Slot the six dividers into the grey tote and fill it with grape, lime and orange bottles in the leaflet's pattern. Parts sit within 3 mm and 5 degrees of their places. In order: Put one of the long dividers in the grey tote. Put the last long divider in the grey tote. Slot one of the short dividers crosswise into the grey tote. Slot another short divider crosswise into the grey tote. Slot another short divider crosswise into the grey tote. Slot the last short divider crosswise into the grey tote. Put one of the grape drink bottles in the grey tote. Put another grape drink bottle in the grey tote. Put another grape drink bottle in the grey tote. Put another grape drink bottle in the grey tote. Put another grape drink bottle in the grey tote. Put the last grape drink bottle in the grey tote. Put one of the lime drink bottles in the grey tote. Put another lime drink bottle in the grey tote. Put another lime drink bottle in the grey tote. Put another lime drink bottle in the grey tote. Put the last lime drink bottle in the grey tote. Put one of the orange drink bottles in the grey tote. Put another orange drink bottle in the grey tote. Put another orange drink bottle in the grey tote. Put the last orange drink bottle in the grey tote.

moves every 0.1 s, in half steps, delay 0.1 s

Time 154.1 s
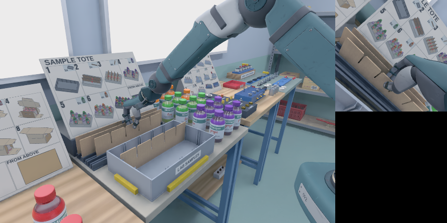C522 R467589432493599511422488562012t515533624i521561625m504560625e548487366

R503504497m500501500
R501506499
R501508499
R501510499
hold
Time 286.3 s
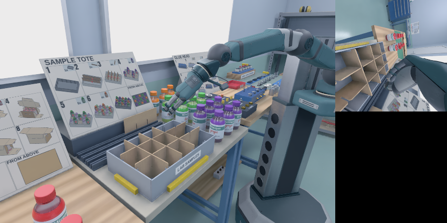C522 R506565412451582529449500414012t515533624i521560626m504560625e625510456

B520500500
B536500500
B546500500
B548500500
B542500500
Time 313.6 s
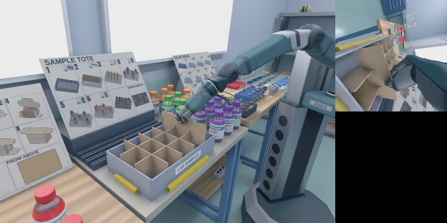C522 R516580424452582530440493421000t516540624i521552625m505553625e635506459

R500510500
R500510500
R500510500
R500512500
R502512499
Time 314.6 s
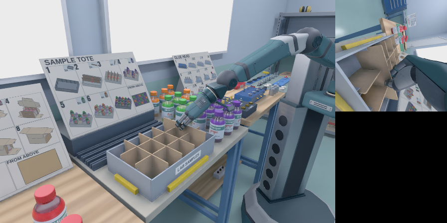C522 R516587424452582530440493420000t516540624i521552625m505553625e634509458

R501510502
R500512500
R500512500
R502510499
R502508499
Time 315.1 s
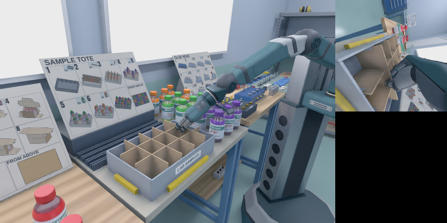C522 R516589425452582530440493421000t516540624i521552625m505553625e633510458

R500508500
R500508500
R500506500
R500504500
R500504500
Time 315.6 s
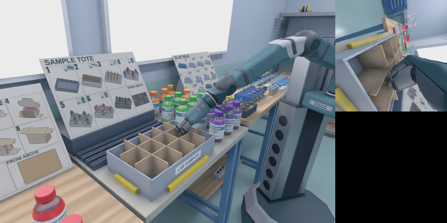C522 R516591425452582530440493421000t516540624i521552625m505553625e633511458

R500506500
R500508500500500500500
R500510500
R500500500
hold
hold
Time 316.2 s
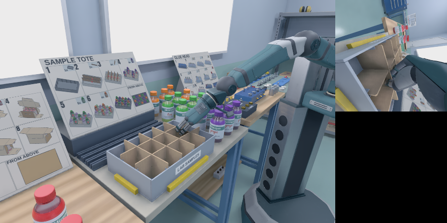C522 R516592424451582530440493421000t515540624i521552625m505553625e633511458

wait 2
Rt502514495m500497499
Rt502510496i499492496
R501502502t501504499i500497499m500499500
Rt500499500i500501500m500501500
Rt500497500i500503500m500503500
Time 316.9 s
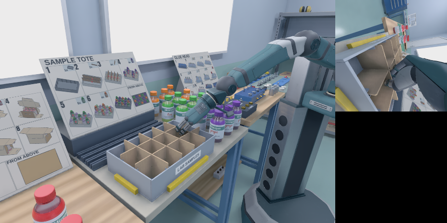C522 R516592425451582530440493421000t515539624i522553625m505553625e633511458

Rt500495500i500505500m500505500
Rt500494500i500508500m500506500
Rt500497500i500506500
Ri500503500
hold
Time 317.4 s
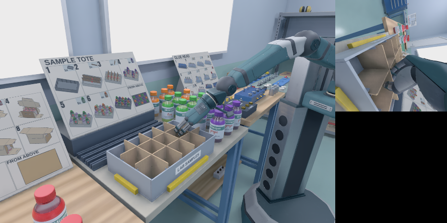C522 R516592425451582530440493421012t515533624i522561625m505560625e633511458

hold
R500498500m499500500
R500496500
R500492500
R502486499
R502482499
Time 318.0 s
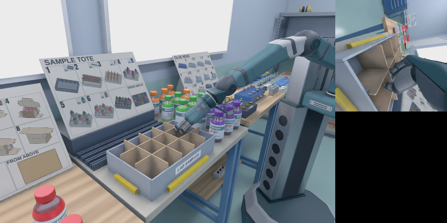C522 R516591425451582530440493421012t515533624i522561625m504560625e633511458

R500478500
R498474501
R498464501
R500456500
R502446499
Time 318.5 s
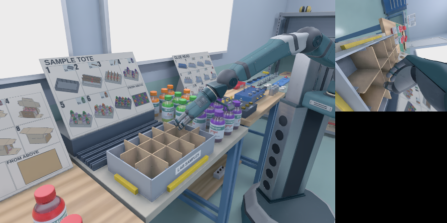C522 R516584425451582530440493421012t515533624i522561625m504560625e634507459

R502438499
R506434499
R515432494497500499500
R535442485495502496500
R555454476494502494500
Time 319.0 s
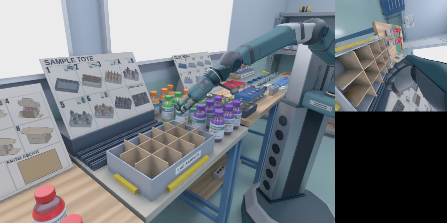C522 R518568424451582529440493421012t515533624i522561625m504560625e639499460

R572470469492502493500
R579484465491502491500
R583490463491502489500
R583492463491500489500
R583492463491500489500
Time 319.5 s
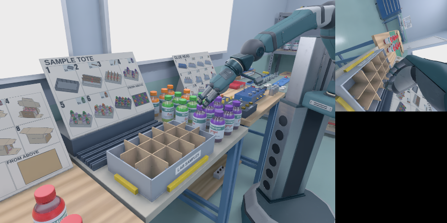C522 R537560416458588523438491422012t515533624i522561625m504560625e651484459

R583490463491500489500
R584490462491500489500
R584492462491500489500
R584492462491500489500
R583490463491500489500
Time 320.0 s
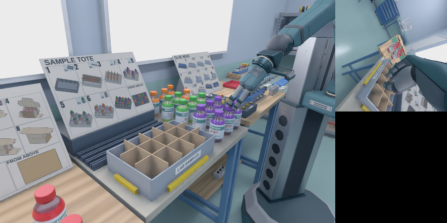C522 R560558407466593516437490423012t515533624i522561625m504560625e665474460

R585492467493500488500
R589494471494498490500
R589498476494498490500
R588500481494500490500
R588502486494500490500
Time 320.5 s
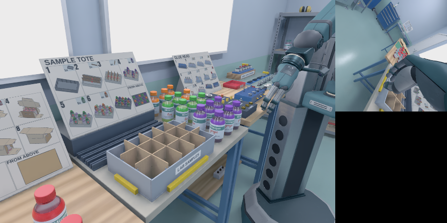C522 R584556399475596510437491423012t515533624i522561625m504560625e678467462

R592502488494500490500
R593502490496498489500
R593502490496498489500
R593504490496498489500
R591504491496496489500
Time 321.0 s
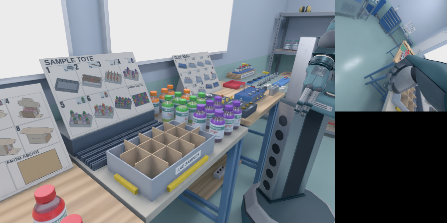C522 R609557397483599505437493423012t515533624i522561625m504560625e691462468

R590504489497496490500
R592502488497494490500
R593502487498494488500
R593502487498494488500
R591504486499492489500
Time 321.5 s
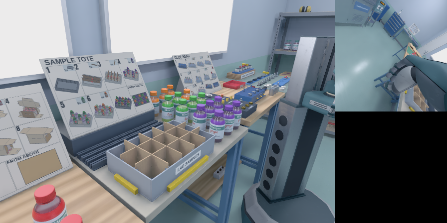C522 R633558395492600501440496420012t515533624i522561625m504560625e702459475

R585504487499492489500
R563502490
R541500491499496494500
R522500495
hold
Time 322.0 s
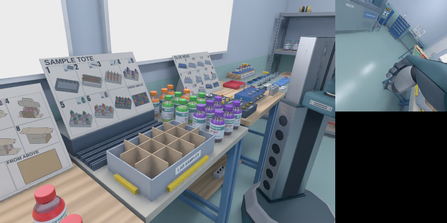C522 R652559393499600500444500417012t515533624i522561625m504560625e707459481

hold
hold
hold
B502500496
B505500489
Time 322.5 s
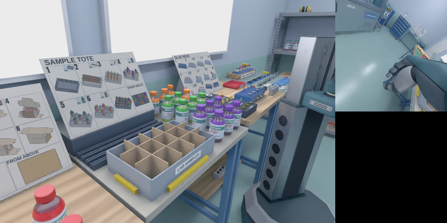C522 R653559393500600500444500417012t515533624i522561625m504560625e707459481

B509500481
B513500474
R499500498500500500500 B517500467
B520499459
B524499452
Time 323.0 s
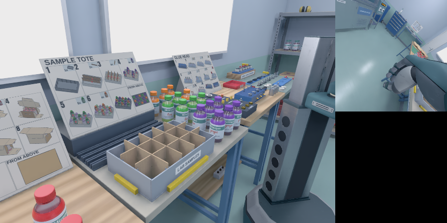C522 R645559392500600500437500422012t515533624i522561625m504560625e707459475

R498500501 B527499447
B530498442
B532498436
B534498432
B536498429
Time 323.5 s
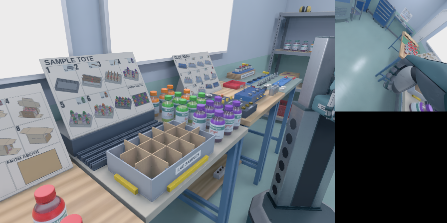C522 R624559392500600500420500440012t515533624i522561625m504560625e704459457

R499500501 B538497424
B540497420
B541497419
B541497419
B542497418
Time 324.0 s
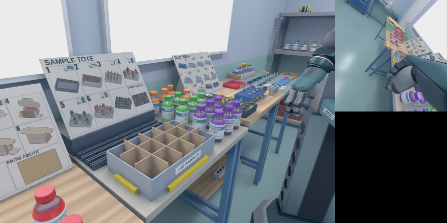C522 R601559398500600500407500464012t515533624i522561625m504560625e697459441

B542497417
B542496417
B541496419
B539497424
B538497427
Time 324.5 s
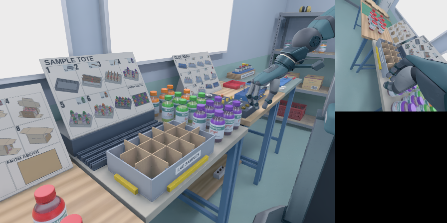C522 R578559412500600500400500495012t515533624i522561625m504560625e682459423

R500500502 B536497428
B534497432
B532497438
B530498444
B527498449
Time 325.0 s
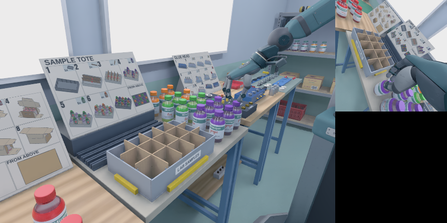C522 R561559431500600500403500523012t515533624i522561625m504560625e663459411

B523498454
B520498461
R502500500 B516499468
B513499475
B509499481
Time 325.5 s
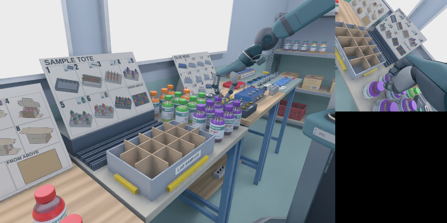C522 R556559440500600500407500536012t515533624i522561625m504560625e654459408

B505499488
R500498500
hold
R500500500
hold
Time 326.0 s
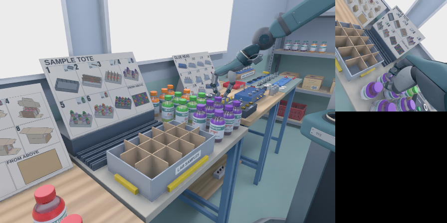C522 R555559442500600500407500538012t515533624i522561625m504560625e652459407

hold
hold
hold
hold
R500504500t500491500i500509500m500509500 B500500500
R501510502t500480500i500519500m501515500
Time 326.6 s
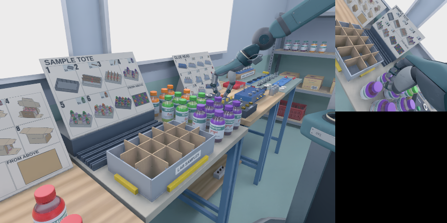C522 R555559443500600500408500538012t515533624i522561625m504560625e652459407

R499520504m500515500
R498528507500502500500m500512500
R501532508t500496500
R500530506
R501528504
